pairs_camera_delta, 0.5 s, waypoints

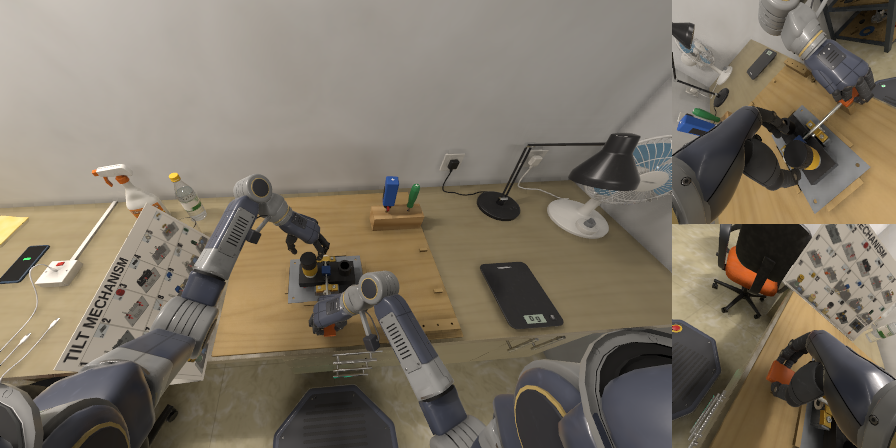R -19 287 663, 0 65 76, -100 5 -4, 24, tips 15 27 124, 24 66 125, 7 66 126, -10 42 57, -22 41 51. L -83 82 691, -1 65 76, -99 -12 8, 58, tips 15 -10 124, 24 -84 126, 6 -84 125, -10 -40 66, -21 -39 59. Base. Head -4 50. Camera 759, 0 -64 -77

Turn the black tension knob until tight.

R: position x=+0 y=+1 z=+2 rotation rx=+0.0 ry=+0.3 rz=+0.3 grip=+15 thumb thumb_x=+0 thumb_y=-10 thumb_z=+0 index index_x=+0 index_y=+10 index_z=+0 middle middle_x=+0 middle_y=+10 middle_z=+0 ring ring_x=+0 ring_y=-1 ring_z=+5 little little_x=+1 little_y=-1 little_z=+4 | L: position x=-1 y=-1 z=+0 grip=+1 thumb thumb_x=+0 thumb_y=+0 thumb_z=+0 index index_x=+0 index_y=+0 index_z=+0 middle middle_x=+0 middle_y=+0 middle_z=+0 ring ring_x=+0 ring_y=+0 ring_z=-2 little little_x=+0 little_y=+0 little_z=-1 | base forward=+0 left=+0 turn_left=+0.0 | head pan=+0.4 tilt=+0.0
